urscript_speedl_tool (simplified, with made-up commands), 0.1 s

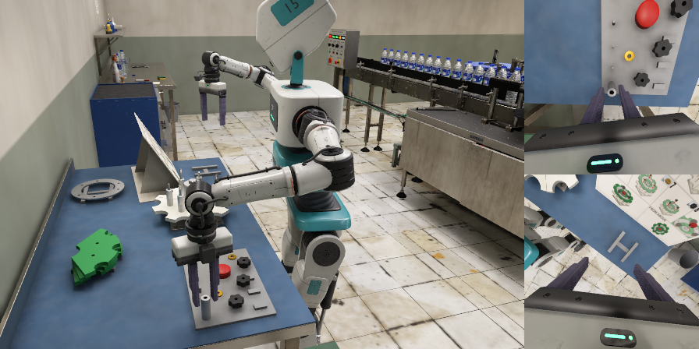R -209 440 1742, 0 100 0, -73 0 69, 108. L -129 629 790, 0 100 0, 89 0 45, 34. Base. Camera 699, 0 37 93, 100 -1 0

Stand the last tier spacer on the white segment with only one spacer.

right: speedl(in_tool([0.000, 0.000, 0.000, 0.00, 0.00, 0.00]), a=5)
right: rq_move(40)
left: speedl(in_tool([0.000, 0.000, 0.040, 0.00, 0.00, 0.00]), a=5)
left: rq_move(188)
set_base([0.000, 0.000, 0.00])
